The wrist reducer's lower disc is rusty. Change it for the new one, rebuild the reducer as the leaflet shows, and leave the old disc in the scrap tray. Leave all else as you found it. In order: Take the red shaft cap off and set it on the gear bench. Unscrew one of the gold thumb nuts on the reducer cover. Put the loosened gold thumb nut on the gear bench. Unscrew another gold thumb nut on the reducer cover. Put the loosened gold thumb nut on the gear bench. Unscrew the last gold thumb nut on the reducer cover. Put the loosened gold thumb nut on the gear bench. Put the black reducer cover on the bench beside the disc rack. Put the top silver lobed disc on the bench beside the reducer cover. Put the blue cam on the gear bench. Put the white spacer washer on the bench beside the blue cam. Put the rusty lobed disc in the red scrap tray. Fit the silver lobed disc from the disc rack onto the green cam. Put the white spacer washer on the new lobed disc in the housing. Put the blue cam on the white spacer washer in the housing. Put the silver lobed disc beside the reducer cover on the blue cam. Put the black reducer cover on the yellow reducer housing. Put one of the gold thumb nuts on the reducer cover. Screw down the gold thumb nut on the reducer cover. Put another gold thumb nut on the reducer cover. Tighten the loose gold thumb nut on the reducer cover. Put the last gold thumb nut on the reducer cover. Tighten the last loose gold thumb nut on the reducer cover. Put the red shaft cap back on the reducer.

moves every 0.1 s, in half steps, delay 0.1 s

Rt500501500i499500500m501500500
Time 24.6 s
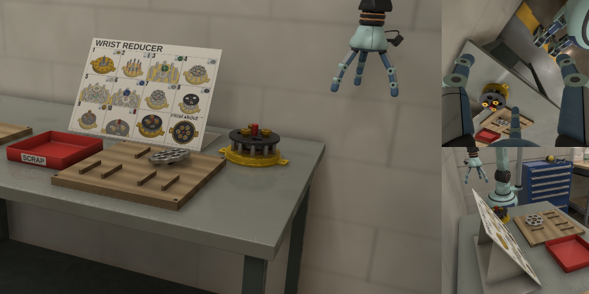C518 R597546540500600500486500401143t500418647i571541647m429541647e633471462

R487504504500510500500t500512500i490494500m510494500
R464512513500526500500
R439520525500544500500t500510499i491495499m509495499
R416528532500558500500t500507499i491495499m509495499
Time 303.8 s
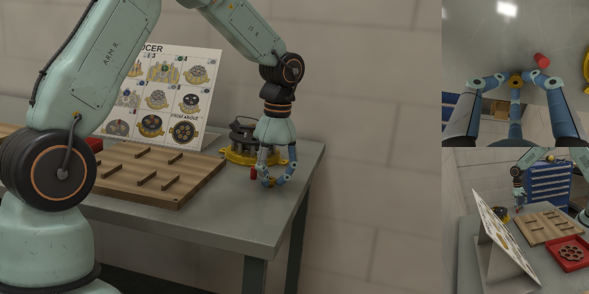C518 R539594496500600501560500580025t500480647i518510647m483510647e477486456

R500498500t500510495i487493493m515492492
R499478502i487493493m514492493
R498456507500494500500
R495450518499466498500t500510496i486493493
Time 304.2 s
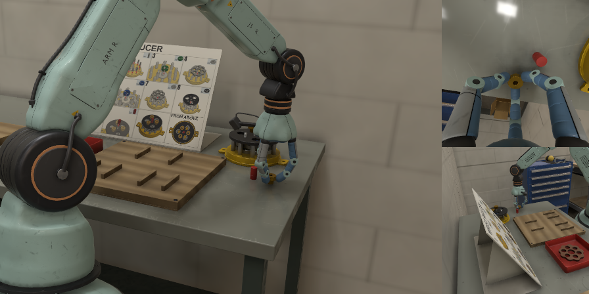C518 R539589497500600501559499581023t500481646i517509646m484509646e475484455

R489454533500434500500t500510495
R486462548500412500500t500511495i486493493m515492492
R484470555500402500500m516492492
R482474558498398501500i485492492
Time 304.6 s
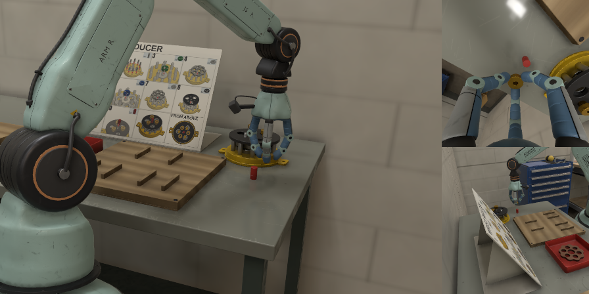C518 R536580508500600500493500600023t500481646i517510646m484509646e473484457

R482472558500396500500
R482470558500396500500
R482470558500394500500
R484474557500398500500
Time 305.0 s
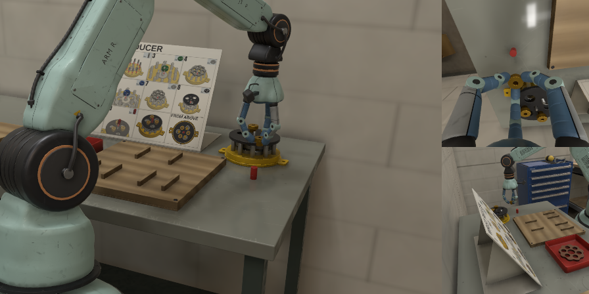C518 R532574519501600500431500573023t500481646i517509646m484509646e473486461

R483472560500396500500
R482472558500396500500
R482472556501396502500
R484476555501396502500
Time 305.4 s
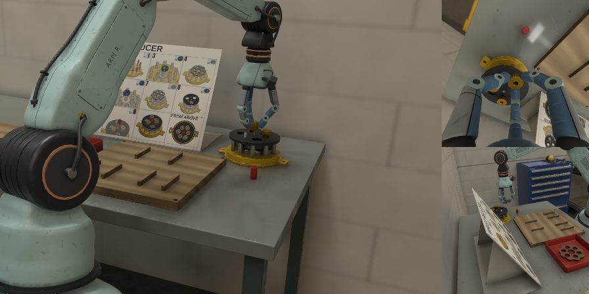C518 R529568531500600500400500502023t500481646i517509646m484509646e473490466

R484484551500402500500
R488506537502430499500
R492526523502460499500
R497534511500484500500
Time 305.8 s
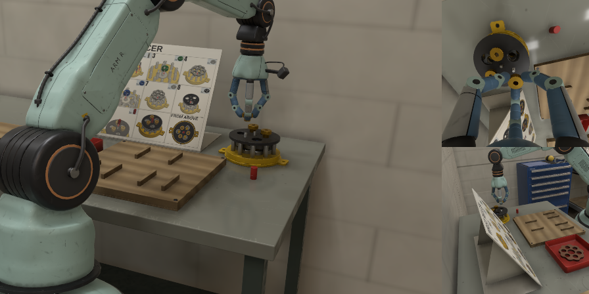C518 R526569540501600500413501450023t500481646i517509646m484509646e474494471

R499532504500496500500
R500518500
hold
hold
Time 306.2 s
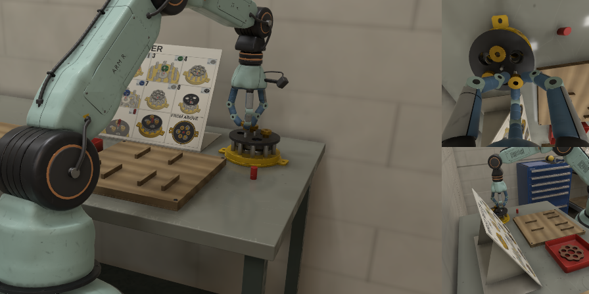C518 R526573540501600500414501448023t500481646i517509646m484509646e474495472

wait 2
R500502500
R500506500
R500510500
R500512500
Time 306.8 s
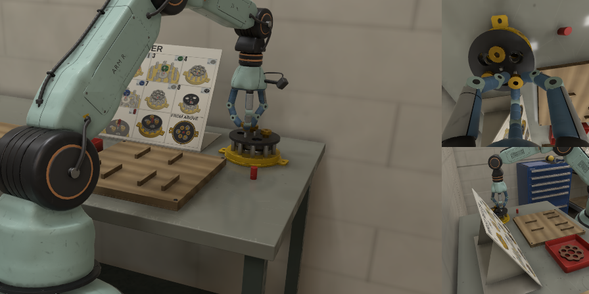C518 R526575540501600500414501448023t500481646i517509646m484509646e475495472

R500512500
R500510500
R500510500
R500510500
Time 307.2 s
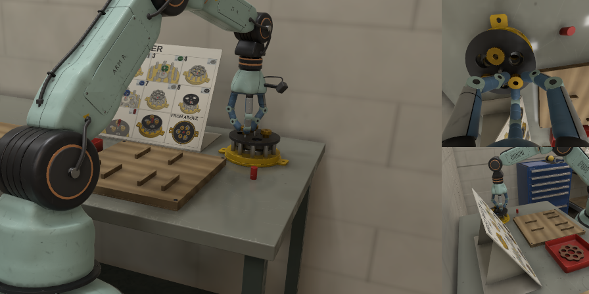C518 R526577541501600500414501448023t500481646i517509646m484509646e475496472

hold
R500500500
hold
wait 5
R499500498500548500500
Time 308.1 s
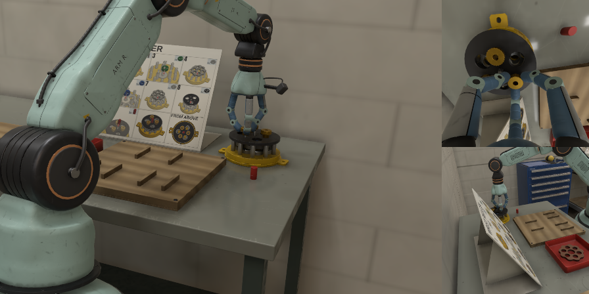C518 R526577541501600500414501448023t500481646i517509646m484509646e475496473

R499500498500596500500
R499500498500614500500
R499500498500614500500
R499500498500618500500i485494493
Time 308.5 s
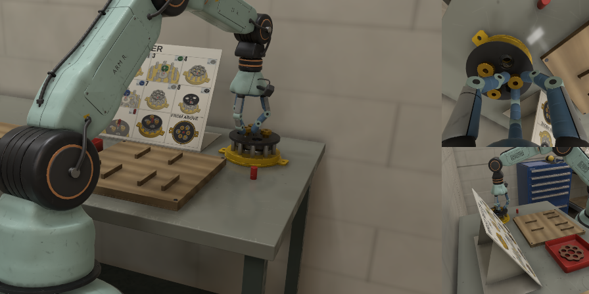C518 R526577541501600500403500524023t500481646i517509646m484509646e475496472

R499500498500616500500
R499500498500616500500
R499500498501614502500
R499500498501616502500
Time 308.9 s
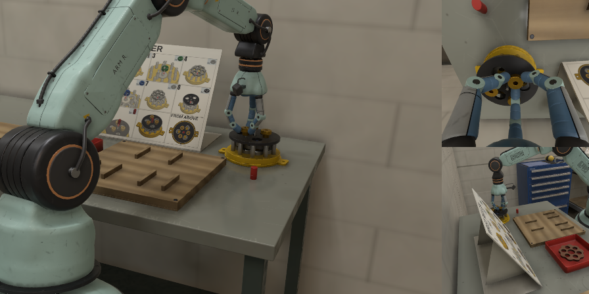C518 R526577540500600500456500590023t500481646i517510646m484510646e475496472

R499500498500618500500
R499500498500616500500
R499500498500618500500
R499500498500618500500
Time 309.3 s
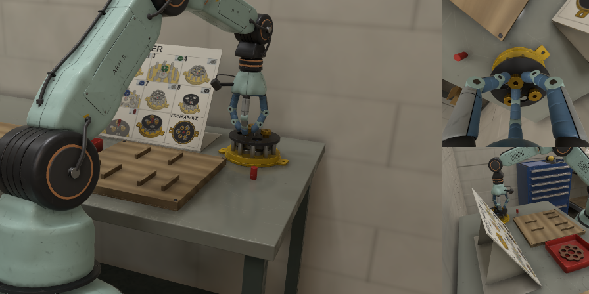C518 R526577540500600500542500591023t500482646i517510646m484510646e475496472

R499500498500614500500
R499500498500614500500
R499500498500616500500
R499500498500616500500i484493492m515490492
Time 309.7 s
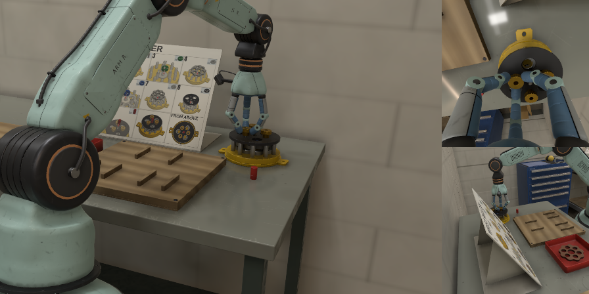C518 R526577540500600500599500517023t500482646i518510646m485510646e475496472

R499500498502616499500
R500500500502618499500
R500500500500616500500
R500500500500616500500
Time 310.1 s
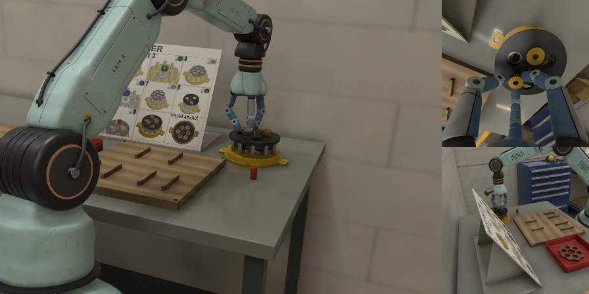C518 R526577540500600500583500444023t500481646i518510646m484510646e475496472

R499500498500616500500
R499500498500618500500
R500500500500616500500t500508496i487495494m511493494
R500500500500614500500t500503499i495499499m504498499
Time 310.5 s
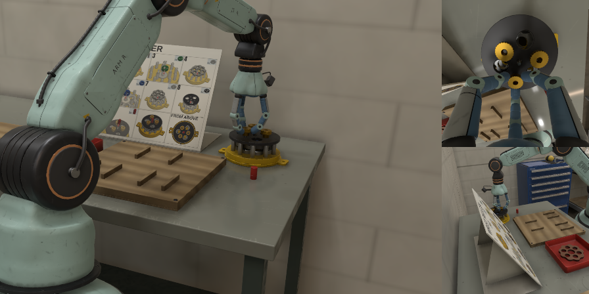C518 R526577540500600500510500400023t500481646i518509646m484509646e475496473

R500500500500608500500t500499500i501501500m499501500
R500500500500568500500t500497500i503502500m497502500
R500502500500522500500t500497500i503502500m497502500
hold
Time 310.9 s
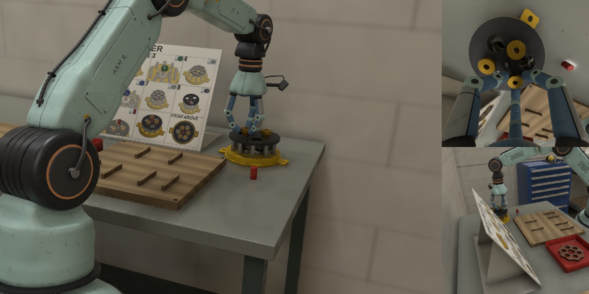C518 R526577540500600500460500409029t500477646i520511646m482511646e475496473

R500500500500500500500i501501500m497502500
Rt500499500m497501500
R500498500500478500500t500499500i501501500
R500498500500430500500t500498500
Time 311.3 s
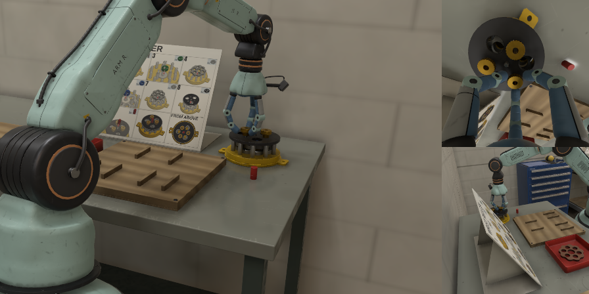C518 R526577540500600500465500406033t500476646i521512646m479512647e475496473

R500498500500394500500
R500500500500382500500
R500500500500382500500
R500500500500380500500
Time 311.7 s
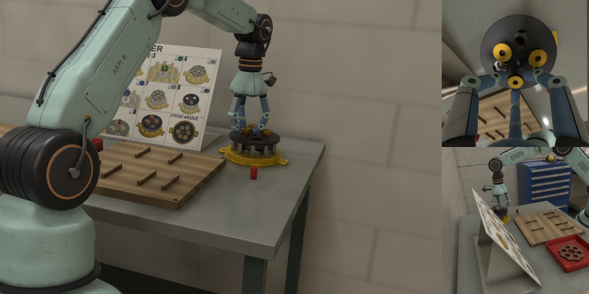C518 R526577540500600500546500411035t500475646i522512646m478512647e475496473

R500500500500382500500
R500500500500382500500
R500500500500382500500
R500500500500380500500
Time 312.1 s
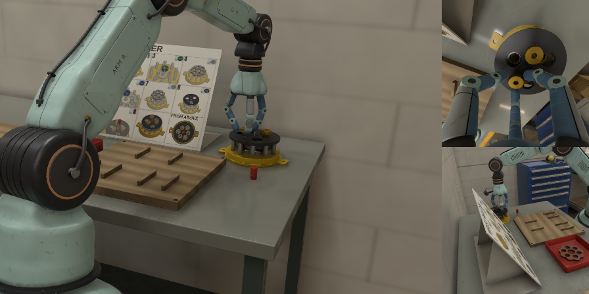C518 R526577540501600500598499481035t500474646i522512646m478512647e475496472

R500500500500382500500
R500500500500380500500
R500500500498384501500
R500500500498382501500
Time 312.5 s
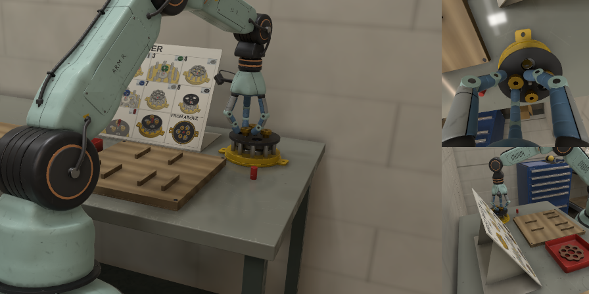C518 R526577540500600500577499564035t500474646i522512646m478512647e475496472

R500500500500382500500
R502500499500382500500
R500500500500382500500
R500500500500380500500
